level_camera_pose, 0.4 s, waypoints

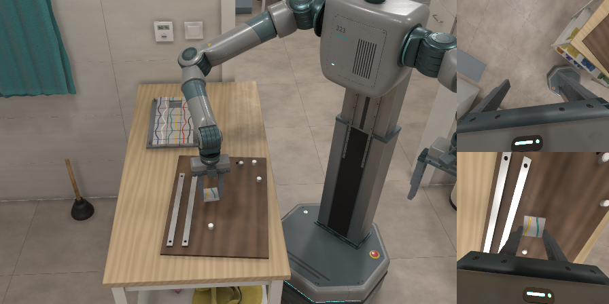R -65 1188 1160, -1 100 0, 99 1 17, 54. L 483 786 722, 0 100 0, -73 0 68, 128. Base. Camera 1262, 0 65 76, 100 0 0
R484797540499600500599501517054 L621696430500600500427500568128 B500500500

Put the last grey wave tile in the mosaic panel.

R474796572500600500589500455046 L621696431500600500427500568128
